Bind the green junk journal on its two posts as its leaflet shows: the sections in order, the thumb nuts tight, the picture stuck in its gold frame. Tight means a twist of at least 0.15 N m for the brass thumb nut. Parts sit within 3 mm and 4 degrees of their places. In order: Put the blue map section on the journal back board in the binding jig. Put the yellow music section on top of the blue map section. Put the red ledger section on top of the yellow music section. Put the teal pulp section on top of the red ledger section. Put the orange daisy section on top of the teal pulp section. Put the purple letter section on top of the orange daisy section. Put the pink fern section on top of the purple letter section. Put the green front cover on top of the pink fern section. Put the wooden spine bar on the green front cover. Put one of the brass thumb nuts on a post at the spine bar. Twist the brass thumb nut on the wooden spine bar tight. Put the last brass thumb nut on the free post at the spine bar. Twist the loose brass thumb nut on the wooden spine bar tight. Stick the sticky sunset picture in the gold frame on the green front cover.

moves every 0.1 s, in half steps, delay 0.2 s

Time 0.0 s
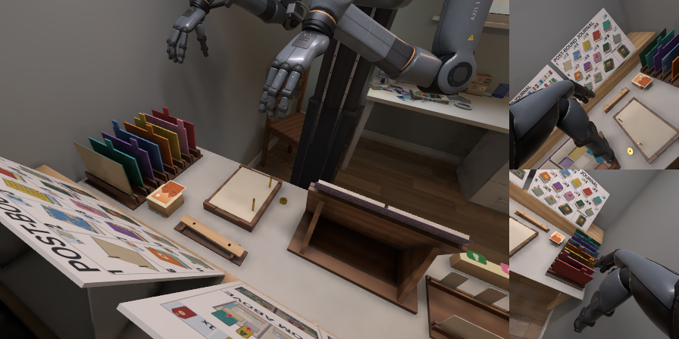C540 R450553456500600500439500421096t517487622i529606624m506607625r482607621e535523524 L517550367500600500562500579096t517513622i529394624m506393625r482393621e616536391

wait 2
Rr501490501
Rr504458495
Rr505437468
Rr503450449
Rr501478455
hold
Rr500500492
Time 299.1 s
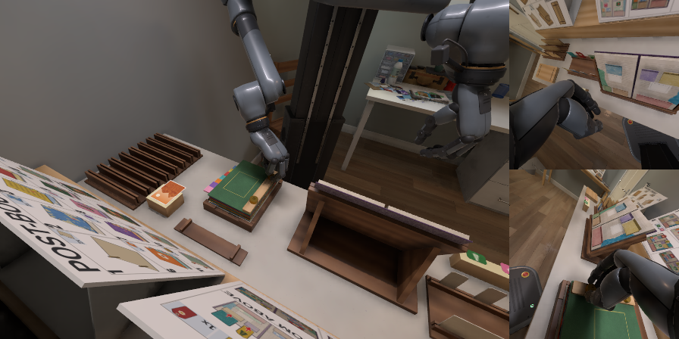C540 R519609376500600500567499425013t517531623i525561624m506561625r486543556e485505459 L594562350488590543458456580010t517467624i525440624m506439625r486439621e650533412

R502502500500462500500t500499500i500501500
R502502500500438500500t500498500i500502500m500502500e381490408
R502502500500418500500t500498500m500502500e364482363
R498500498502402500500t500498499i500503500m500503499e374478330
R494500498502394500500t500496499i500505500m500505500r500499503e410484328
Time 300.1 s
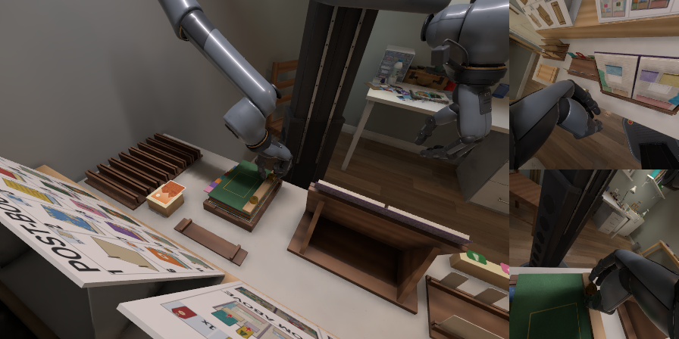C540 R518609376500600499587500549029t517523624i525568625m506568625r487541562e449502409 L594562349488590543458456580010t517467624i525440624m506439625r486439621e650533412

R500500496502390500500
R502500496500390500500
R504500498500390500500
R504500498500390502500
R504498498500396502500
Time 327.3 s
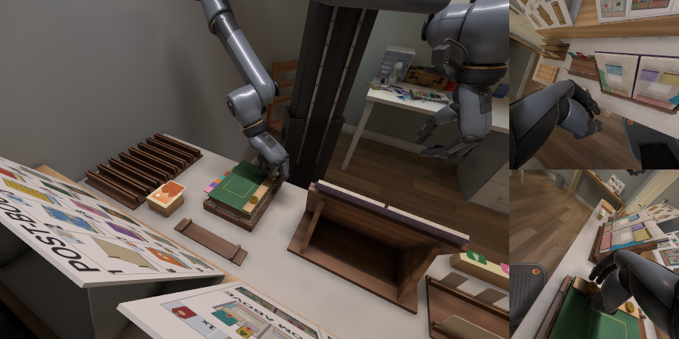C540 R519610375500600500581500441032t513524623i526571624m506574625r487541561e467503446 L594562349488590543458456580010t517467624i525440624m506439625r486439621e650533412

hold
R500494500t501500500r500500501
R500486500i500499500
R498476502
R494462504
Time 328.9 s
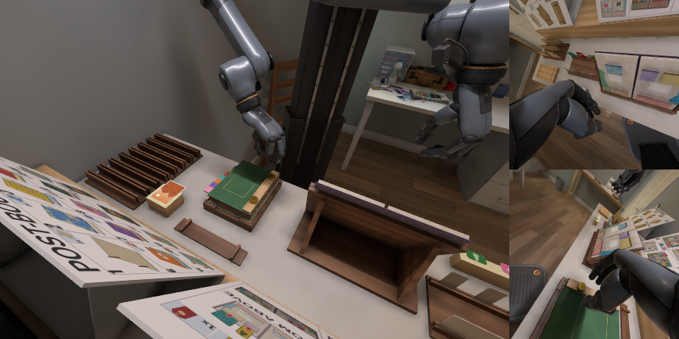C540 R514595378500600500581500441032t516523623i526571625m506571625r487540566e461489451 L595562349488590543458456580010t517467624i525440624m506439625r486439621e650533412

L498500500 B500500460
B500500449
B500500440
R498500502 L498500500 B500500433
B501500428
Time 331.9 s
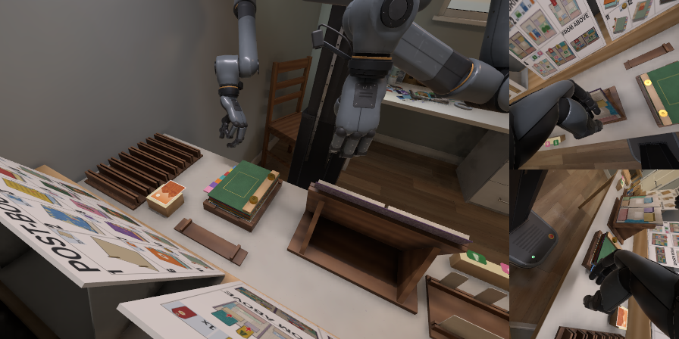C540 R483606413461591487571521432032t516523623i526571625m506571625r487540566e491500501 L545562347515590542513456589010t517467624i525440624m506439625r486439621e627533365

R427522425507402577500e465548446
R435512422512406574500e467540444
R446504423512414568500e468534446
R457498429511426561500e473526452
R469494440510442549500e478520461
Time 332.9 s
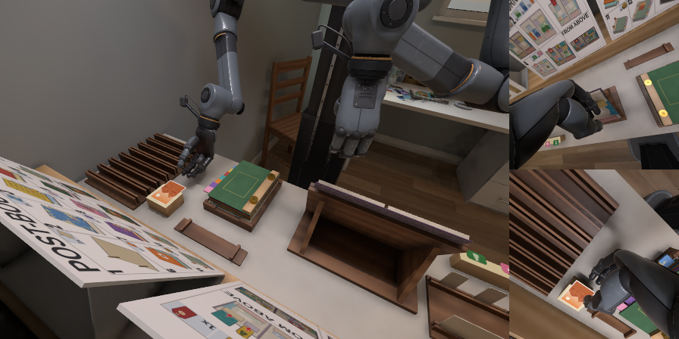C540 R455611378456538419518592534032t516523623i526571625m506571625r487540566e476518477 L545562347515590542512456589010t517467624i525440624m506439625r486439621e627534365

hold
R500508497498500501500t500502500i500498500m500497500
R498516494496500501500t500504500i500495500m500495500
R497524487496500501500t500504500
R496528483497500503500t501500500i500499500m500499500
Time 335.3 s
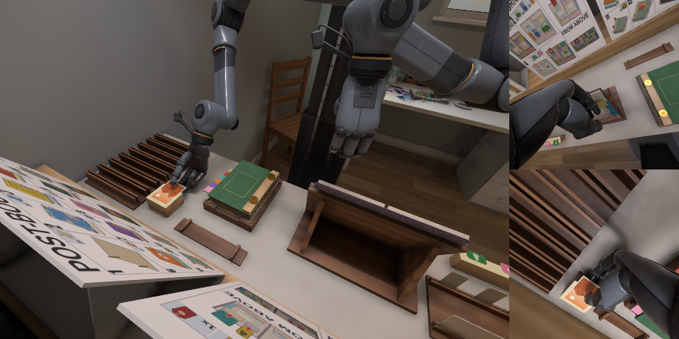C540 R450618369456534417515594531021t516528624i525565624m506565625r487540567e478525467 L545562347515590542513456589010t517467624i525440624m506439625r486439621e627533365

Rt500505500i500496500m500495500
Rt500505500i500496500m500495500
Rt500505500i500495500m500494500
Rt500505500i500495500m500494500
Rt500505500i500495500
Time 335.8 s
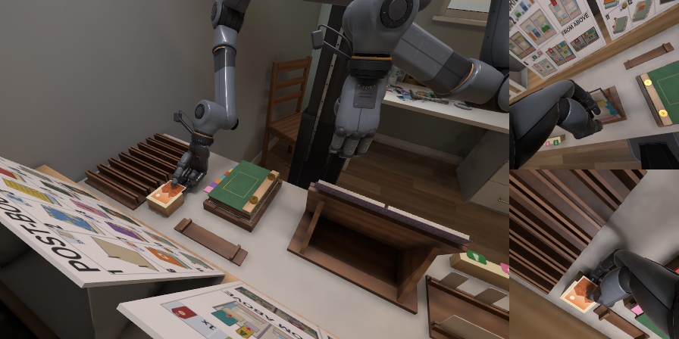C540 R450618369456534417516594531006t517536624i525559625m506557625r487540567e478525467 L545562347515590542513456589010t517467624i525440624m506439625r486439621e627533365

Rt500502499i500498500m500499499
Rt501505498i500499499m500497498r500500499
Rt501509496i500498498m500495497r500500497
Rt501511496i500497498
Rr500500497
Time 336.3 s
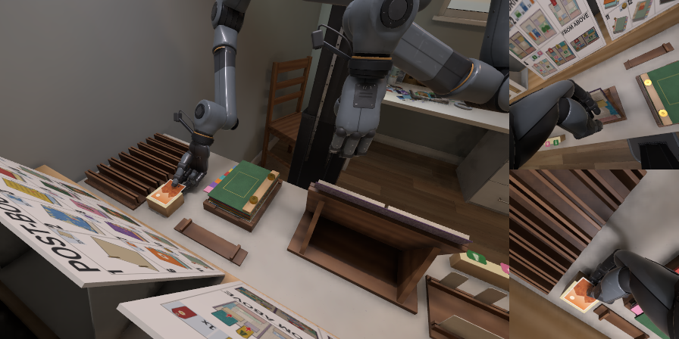C540 R450618369456534417515594531000t517539624i524554625m506554625r487540567e478525467 L545562347515590542513456589010t517467624i525440624m506439625r486439621e627533365

R501498502m500495497r500500497
R501494502r500500497
R504486505r500500497
R508478506
R519470507i500496499m500495498r500501497
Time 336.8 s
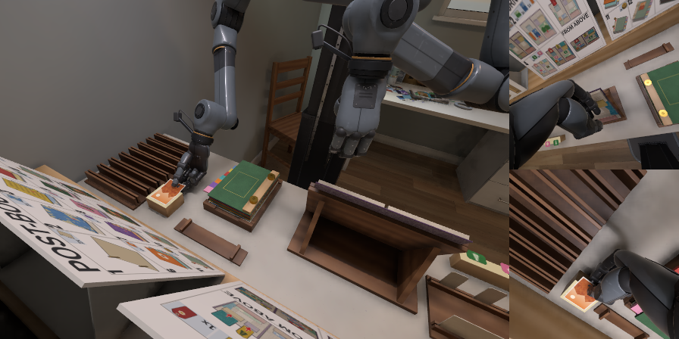C540 R450618369456534417515594531000t516541623i524554624m506553624r487540562e478524467 L545562347515590542513456589010t517467624i525440624m506439625r486439621e627533365

R532462510
R550458510502500499500
R570464512503500497500r500501499
R584470513504500499500e532502526
R593476511506502498500e539508519
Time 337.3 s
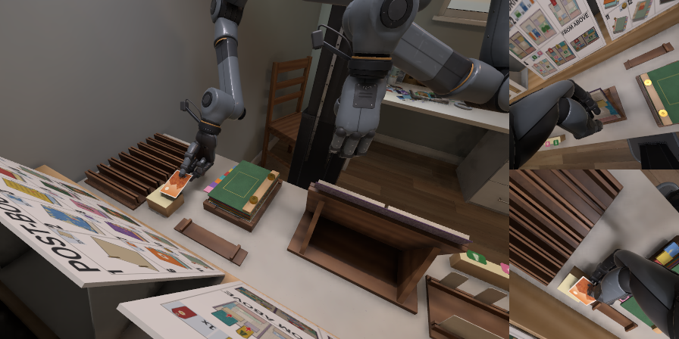C540 R458609371456535417516594531000t517541623i524555624m506553624r487541558e477521473 L545562347515590542513456589010t517467624i525440624m506439625r486439621e627533365

R597482513507502496500r500501499e540510514
R598486515507500496500e540510511
R592492514507500496500e540510508
R583498512505500496500e539512504
R568506506503500497500e534512497
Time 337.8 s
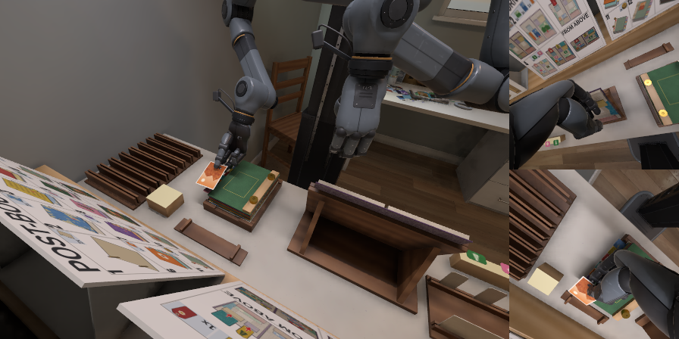C540 R480604375456541420519591536000t517541623i524554624m506553624r486542557e487522478 L545562347515590542513456589010t517467624i525440624m506439625r486439621e627534365

R551510499503500497500e528514493
R533510493
R518508493
R506506495
R503502497
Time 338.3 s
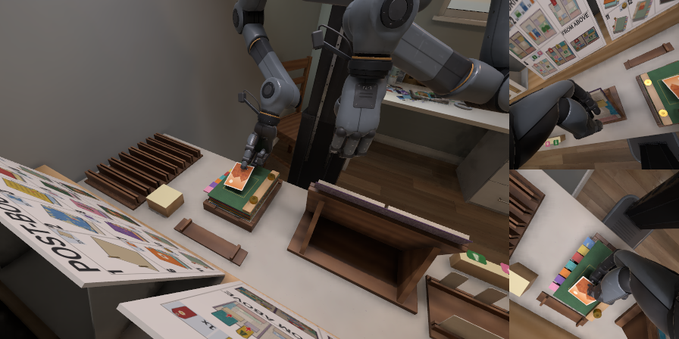C540 R499605376458545422521589540000t517541623i524555624m506553624r486543556e495525478 L546562347515590542513456589010t517467624i525440624m506439625r486439621e627534365

hold
hold
hold
R500504500501500504500
R501510502502500509500
R501512502506500511500
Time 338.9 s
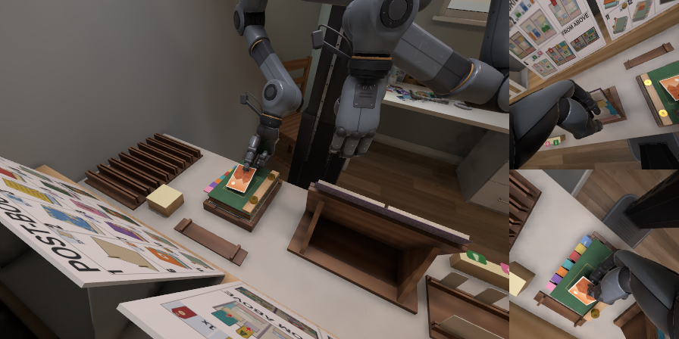C540 R500605376458545422521589540000t517541623i524555624m506553624r486543556e496526477 L545562347515590542513456589010t517467624i525440624m506439625r486439621e627533365

R501512502510500509500
R500510500517500502500
R499504498523500494500
R497500497527500488500
R497500497528500484500
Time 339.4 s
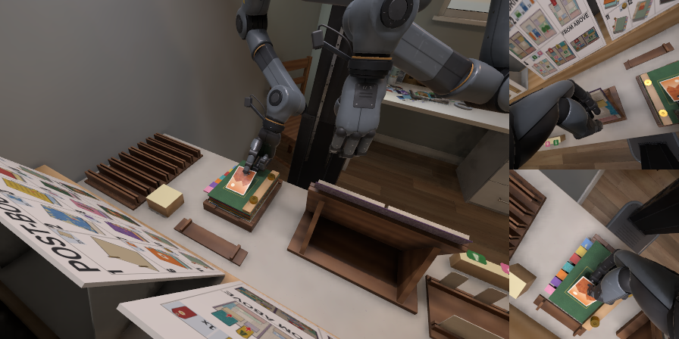C540 R500608376455549425515587547000t517541623i524555624m506553624r486543556e498529473 L545562347515590542513456589010t517467624i525440624m506439625r486439621e627533365

R499500496528500484500
R499502496527500485500
R499500496521502488500e507512474
R500500497515500493500
R500500500507500496500
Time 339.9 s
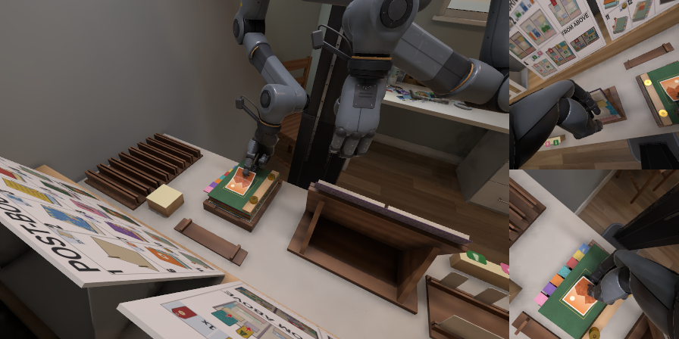C540 R500609376462569439524571566000t517541623i524555624m506553624r486543556e496532466 L545562347515590542513456589010t517467624i525440624m506439625r486439621e627533365

hold
hold
hold
R499500498
R497500497
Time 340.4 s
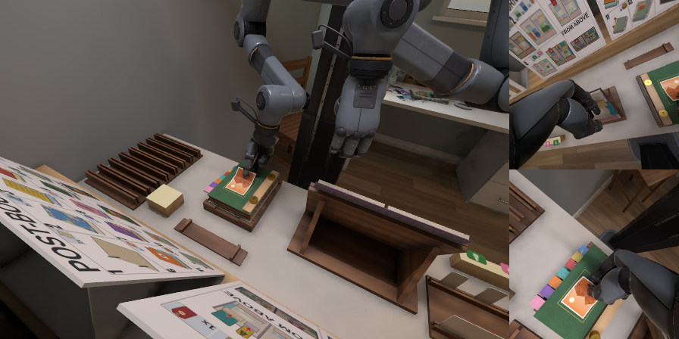C540 R500610376465576445528564572000t517541623i524555624m506553624r486543556e497533464 L545562347515590542513456589010t517467624i525440624m506439625r486439621e627533365

hold
hold
R499500496
hold
R499500496
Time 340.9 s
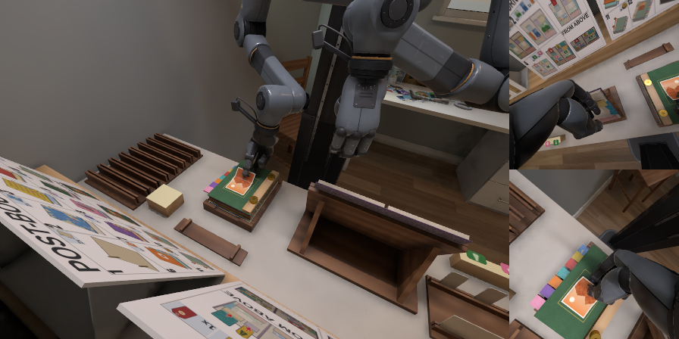C540 R500610376465576445528564572000t517541623i524555624m506553624r486543556e497533463 L545562347515590542513456589010t517467624i525440624m506439625r486439621e627533365

hold
hold
hold
L497502500500504500500
L490508503503512500500
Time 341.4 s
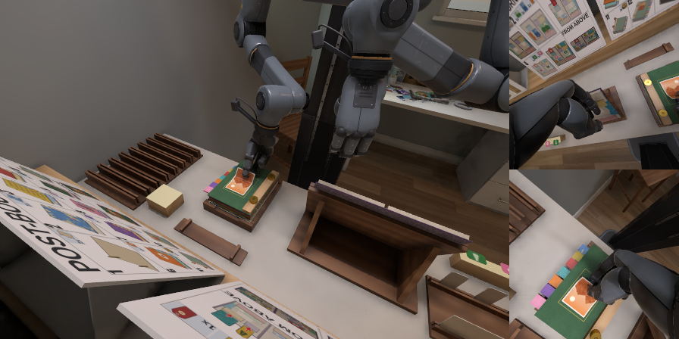C540 R500609375465576446528564572000t517541623i524555624m506553624r486543556e497533463 L545562347515590542513456589010t517467624i525440624m506439625r486439621e627533365

L480514507506526501500
L469520510507540502500e486500486
L462528511508550504500e482502484
L456534516512560505500e479500478
L451538520511570507500e476498471
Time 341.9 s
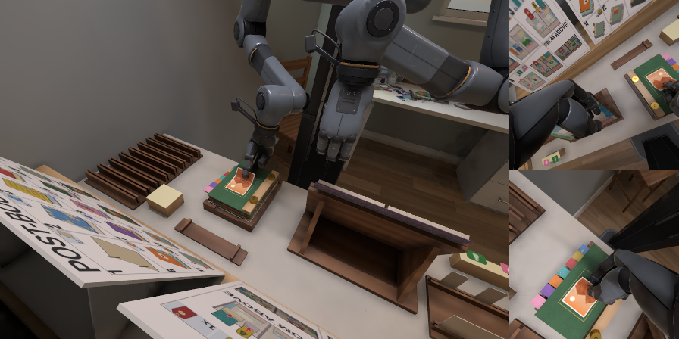C540 R500609375465576446528564572000t517541623i524555624m506553624r486543556e497533463 L542565349523588541529454584010t517467624i525440624m506439625r486439621e625533362

L447540518510578509500e473496468
L446542516510582512500e469494466
L446544514510584515500e468492464
L448546512508584516500e468490464
L448544507507582520500e468488464
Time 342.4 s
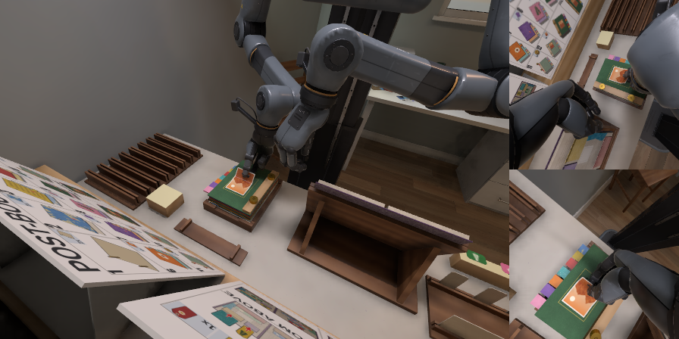C540 R500609375465576446528564572000t517541623i524555624m506553624r486543556e497533463 L528576354542587525580451535010t517467624i525440624m506439625r486439621e617533354

L449542504504578523500
Rt501509497i500495498m500496498 L449540498502572524500
L452536493500564526500
L457530489499556524500
L463526487498548523500
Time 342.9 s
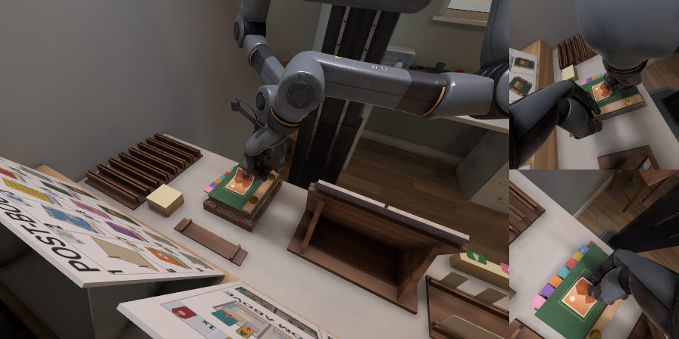C540 R500609375465576446528564572000t517541623i524555624m506553624r486543556e497533463 L513588354534594499589467469010t517467624i525440624m506439625r486439621e607529344

L467520486497540521500
L473516489497532518500
L480510491496522514500
L486506493498514510500
hold
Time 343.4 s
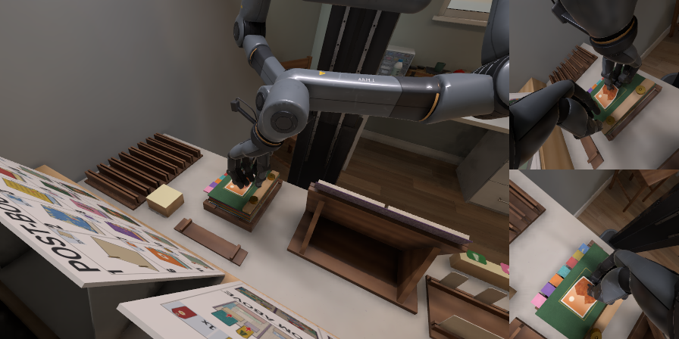C540 R500610375465576445528564572000t517541623i524554624m506553624r486543556e497533463 L504594350515598487576480438010t517467624i525440624m506439625r486439621e601526339

hold
L500500500
hold
hold
hold
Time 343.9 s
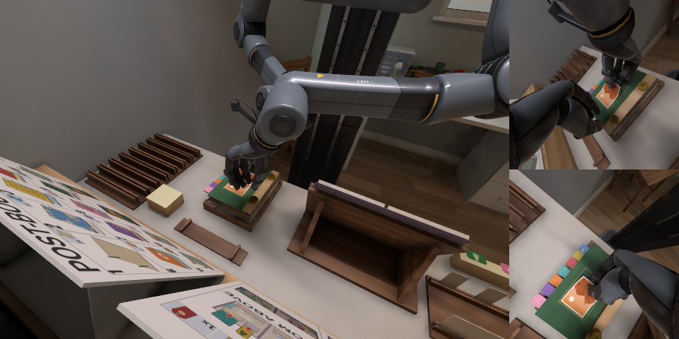C540 R500610375465576445528564572000t517541623i524554624m506553624r486543556e497533463 L502595349510598485573483434010t517467624i525440624m506439625r486439621e600526338

hold
L497498500
hold
L500500500
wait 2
L500502503t500503500i500497500m500498500r500498500
L499504506t500508500i501492500m500492500r499492500
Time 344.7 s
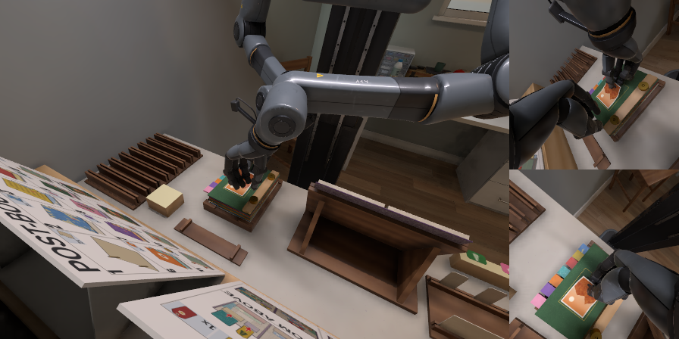C540 R500610375465576445528564572000t517541623i524554624m506553624r486543556e497533463 L502595349510598485573483434010t517467624i525440624m506439625r486439621e600526338

L499506508t500513500i501487500m500487500r499490500
L498508510t500516500i502484500m500485500r499485500
L499508511t500518500i502483500m500483500r498483500
L501510510t500518500i502482500m500482500r499486500
L502512512t500518500i502482501m500482500r498483500
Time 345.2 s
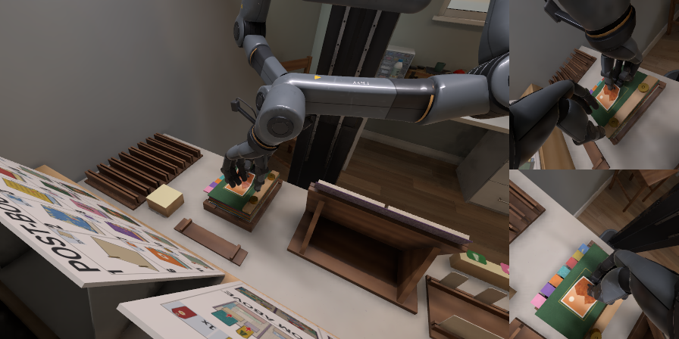C540 R500610375465576445528564572000t517541623i524554624m506553624r486543556e497533463 L502596351510598485573483434041t517482624i526424625m506424625r485425621e599526339

L503516513t500517500i502484501m500483500r498481500
L506524516t500512499i501492500
L507532515i500496499
L506532511
L504528507
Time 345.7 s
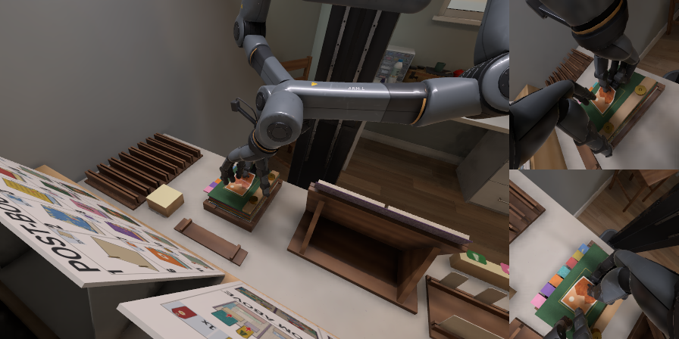C540 R500610375465576445528564572000t517541623i524554624m506553624r486543556e497533463 L503601355510598485573483434090t516507624i528402626m506399625r483399622e599527341

L501522504
L500516503
L501512502
L501512502
L500510500
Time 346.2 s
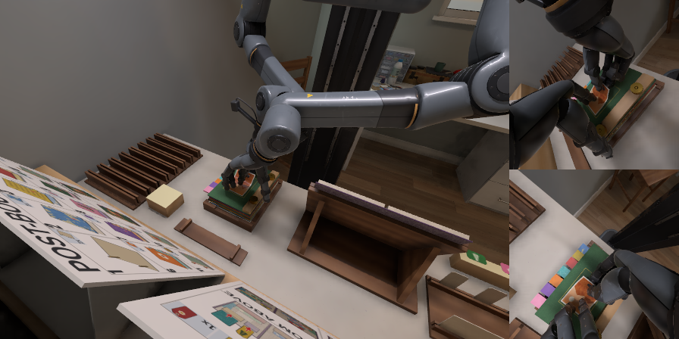C540 R500610375465576445528564572000t517541623i524554624m506553624r486543556e497533463 L503607356510598485573483434090t516508623i528403626m506399625r482398621e598529343

L500508500
R500500500 L500508500i501494498
L502510499
L502510499i501492497
Li501492497m500499500
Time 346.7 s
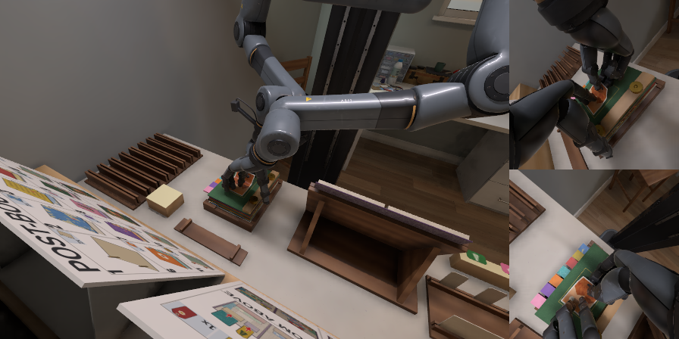C540 R500610375465576445528564572000t517541623i524555624m506553624r486543556e497533463 L503609356509599486573483434090t516508623i528403626m506399625r482398621e598529344

Li501491496
Li501491496
Rt500497500i500500501m500499500 Li501491495
Ri500500501m500499500 Li501490495m500499500
Ri500500499m500499500 Li501492495
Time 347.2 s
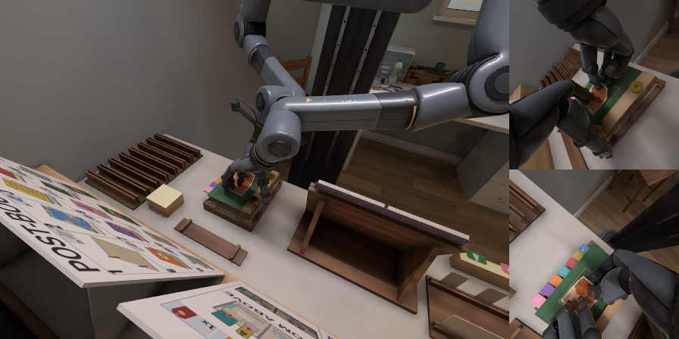C540 R500610375465576445528564572000t517541623i524555624m506553624r486543556e497533463 L503609356509599486573484433092t516508623i528400625m506399625r482398621e598529344

Rt499497499i500500499m500499499 Li500497499m500498500
Rt499496500 Li499506503
Rt498494500 Li499508504
Rt498492501 Lm500497500
Rt498492501 Li499507503
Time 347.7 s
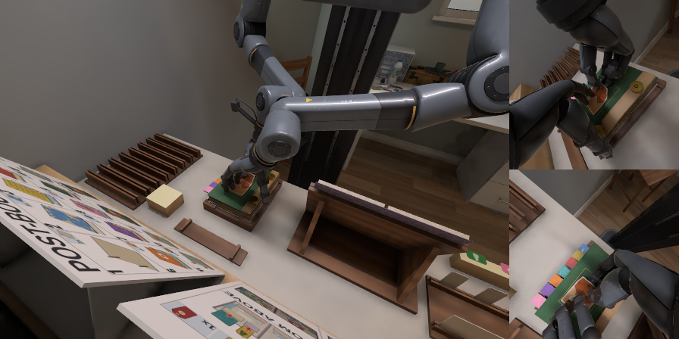C540 R500610375465576445528564572002t516536623i524555624m506553624r486543556e497533463 L503610356509599486573484434095t516508623i529393622m506399624r482398621e598529344

Rt499492501 Li499507503
Rt499492500 Lm500497500
Rt499493500 Li499507502
hold
hold
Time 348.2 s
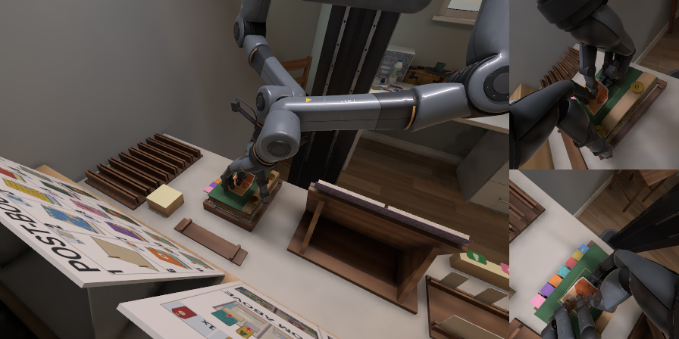C540 R500610375465576445528564572012t513526623i524555624m506553624r486543556e497533463 L503609357508599486573484434093t516508623i529399625m506398624r482398621e598529344

R501498502 Li500502500
R501498504t501497500 Li500501500
R504500507
R507500512 Li500499499
R511498519 Li500498498m500499500
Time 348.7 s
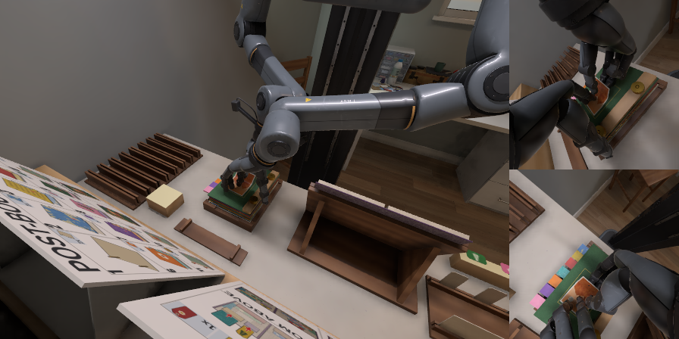C540 R500610375465576445528564572015t513523623i524555624m506553624r486543556e497533463 L502609357509599486573484434092t516508623i528402626m506397624r482398621e598529344

R513496528 Li500498498
R505490537 Li500496497m500501501
R495484544 Li501495497m500502501
R481474555t500499500 Li500495498
R471466566t499498500e485458567 Li500498501m500503501
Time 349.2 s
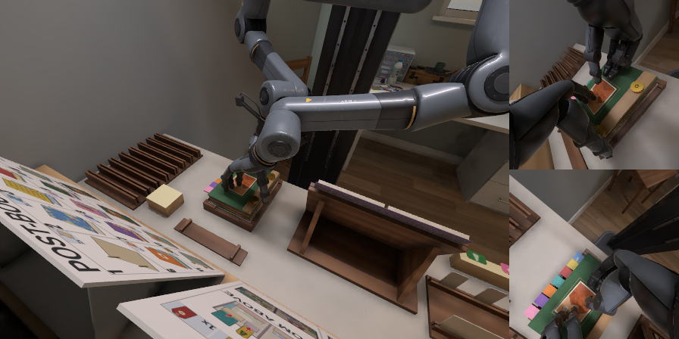C540 R502608382465576445528564572016t513522623i524555624m506553624r486543556e497531468 L503609356508599486573484434093t516508623i528401624m506396624r482398621e598529344

R468462571e484448571 Lm500503501
R469462570e481444565 Li500502501m500503501
R475470557t500499500e483450551
R481480539e488464536 Lm500503501
R490490519 Lm500504501
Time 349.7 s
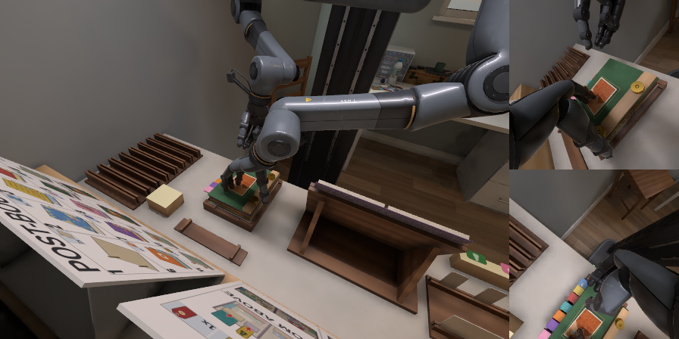C540 R495599400466576445528564572017t513520623i524555624m506553624r486543556e492519485 L502609357508599486573484434094t516508623i529398625m506397624r482398621e598529344

hold
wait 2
Lm500504501
hold
L507504496
L507498496m500505501
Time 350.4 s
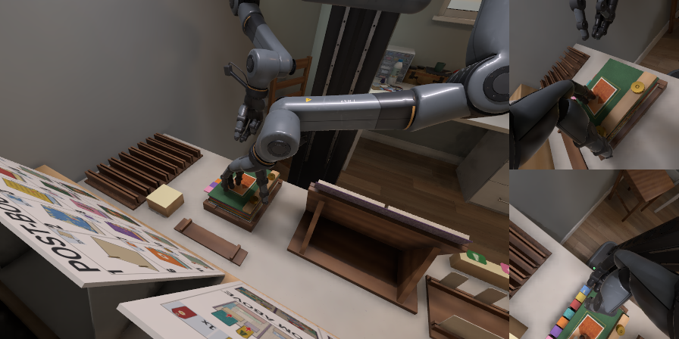C540 R493597404465576445528564572018t513519623i524555624m506553624r486543556e491514490 L502609357508599486573484434094t516508623i529398624m506397624r482398621e598529344

L506492498
L503486503
L507486515m500498499
L516492526m500497499
L523498533
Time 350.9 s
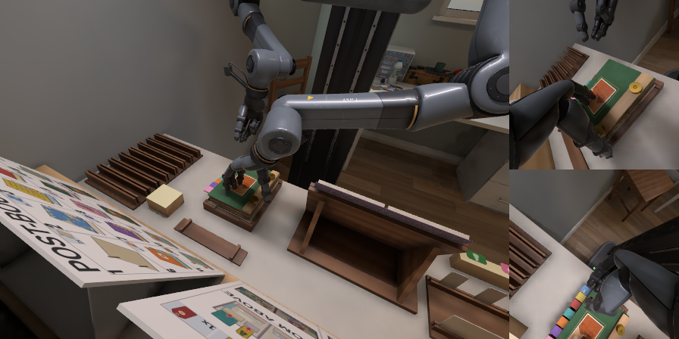C540 R493597404465576445528564572018t513519623i524555624m506553624r486543556e491514490 L504608357510598485573483434091t516508623i529398624m506402625r482398621e599529344

L525502536m500498500
L519508526
L509514514
L501514504
L500512500
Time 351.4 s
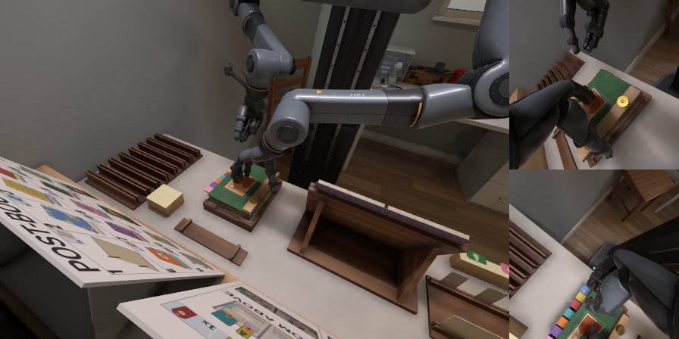C540 R493597404465576445528564572018t513519623i524555624m506553624r486543556e491514490 L509607364510598485573483434093t516508623i529398624m506398625r482398621e604531347

L500506500
L503502500
L502494499
L495486497
L481484493
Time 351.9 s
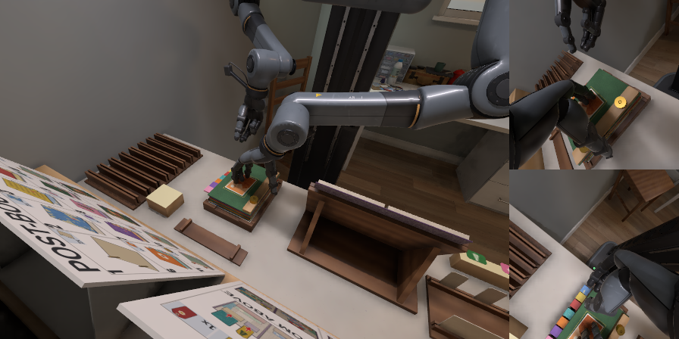C540 R493597404465576445528564572018t513519623i524555624m506553624r486543556e491514490 L509609365509598485573483434093t516508623i529398624m506399624r482398621e604531347

L470490492
L471502490
L481510490
L491512492
L497512497
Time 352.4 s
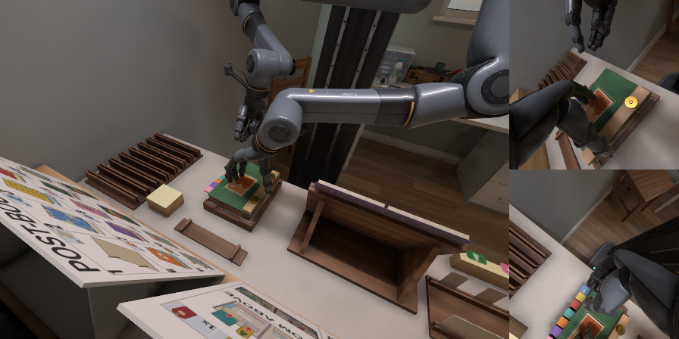C540 R493597404465576445528564572018t513519623i524555624m506553624r486543556e491514490 L504607363510598485573482434093t516508623i529398624m506398625r482398621e600530346

L500508500
hold
L503496500
L504488499
L511484494
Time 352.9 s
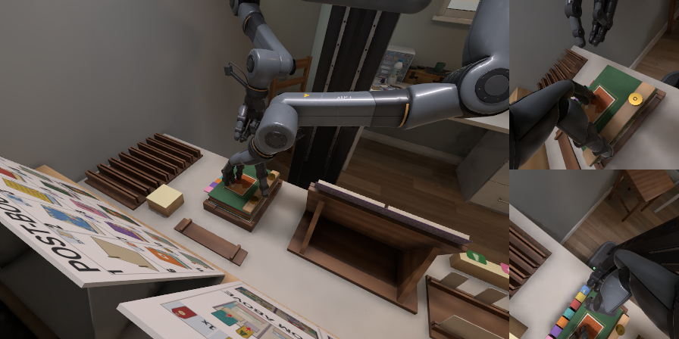C540 R493597404465576445528564572018t513519623i524555624m506553624r486543556e491514490 L503609362510598485573483434093t516508623i529398624m506398624r482398621e598530346

L524488488
L533496483
L532504482
L521510488
L511516494
